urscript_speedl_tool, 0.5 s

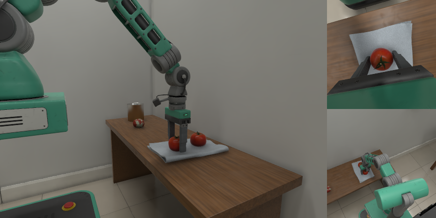R 50 260 703, 0 100 0, -46 0 89, 71. Camera 288, 0 17 99, 100 1 0

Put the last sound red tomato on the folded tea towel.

speedl(in_tool([0.000, 0.000, -0.025, 0.00, 0.00, 0.00]), a=5)
rq_move(75)
